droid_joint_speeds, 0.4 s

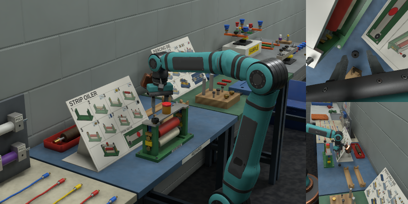R joints 29 -17 118 0 80 28, 428 -199 941, 0 1 -100, 84 55 0, 46. Base. Camera -169 1783 1724, 28 -90 -34, -95 -30 0

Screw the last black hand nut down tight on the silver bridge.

[0.14, 0.14, 0.11, 0.00, -0.25, -0.19, 0.58, 0.000, 0.000, 0.000]
